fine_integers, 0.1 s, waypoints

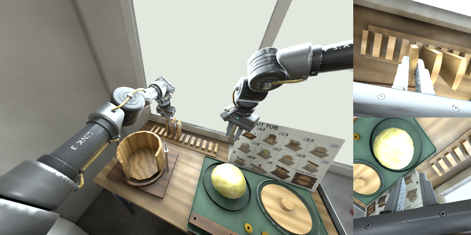R 501 -194 314, -1 -1 -100, 70 71 -1, 25. L 750 122 177, 24 -7 -97, -29 -96 -1, 12. Base. Camera 137 8 682, 78 7 -62, 9 -100 0
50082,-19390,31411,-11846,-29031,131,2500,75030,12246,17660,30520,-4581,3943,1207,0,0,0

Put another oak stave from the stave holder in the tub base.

49982,-19380,31468,-11851,-29048,149,2500,74994,12308,19466,30422,-4635,3914,0,-1,-1,5
